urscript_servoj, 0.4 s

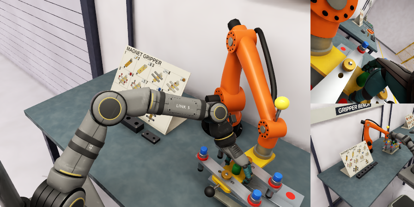R joints -29 44 -51 80 -4 56 85, 565 -146 142, 13 0 -99, -1 -100 0, 61, tips 11 1 104, 16 74 105, 4 75 105. Torso joints 556. Base. Camera 62 -416 782, 45 67 -60, 83 -55 1
servoj([-0.4977, 0.7620, -0.8917, 1.3923, -0.0624, 0.9693, 1.4872])
rq_move(61)
set_thumb([0.011, 0.001, 0.104])
set_index([0.016, 0.074, 0.105])
set_middle([0.004, 0.075, 0.105])
set_torso([0.556])
set_base([0.000, 0.000, 0.0000])

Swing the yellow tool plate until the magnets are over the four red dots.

servoj([-0.3176, 0.8364, -0.7985, 1.2136, -0.0142, 0.9321, 1.3190])
rq_move(108)
set_thumb([0.014, 0.028, 0.102])
set_index([0.017, 0.060, 0.104])
set_middle([0.004, 0.067, 0.104])
set_base([0.000, 0.000, 0.0002])
